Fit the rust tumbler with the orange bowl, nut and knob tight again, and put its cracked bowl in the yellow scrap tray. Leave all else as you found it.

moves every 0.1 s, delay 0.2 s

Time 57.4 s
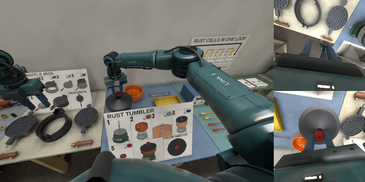C541 R467604359500600499424499435032e536537328 L391587321500600500596500528047e371520250 E484541

hold
R500501501500501499515
R500501501501501499512
hold
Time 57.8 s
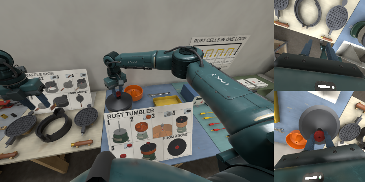C541 R467604359499600500426499433032e536537328 L391587321500600500596500528047e371520250 E484541

R500500499500500500500
R500499499500501500500e499497500
R500500500500518500500e500495499
R499500500500539501500
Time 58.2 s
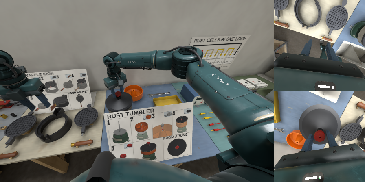C541 R467604359500600500425500434044e536537328 L391587321500600500596500528047e371520250 E484541

R499500500500549501500
R500500500500551501500
R500500500500552500500
R500500500500552500500
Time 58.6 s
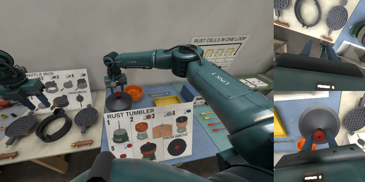C541 R467604359500600500401500485044e535536328 L391587321500600500596500528047e371520250 E484541

R500500500500551501500
R500500500500552501500e500494499
R500500500500552501500
R500500500500552501500
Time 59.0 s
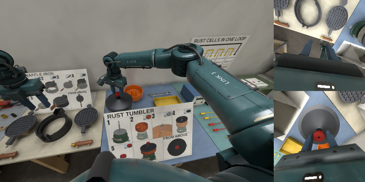C541 R467604359500600500419500559044e535534328 L391587321500600500596500528047e372520250 E484541

R500500499499552500500
R500499500500552500500
R500500500500551500500
R500500500500551501500e499494499
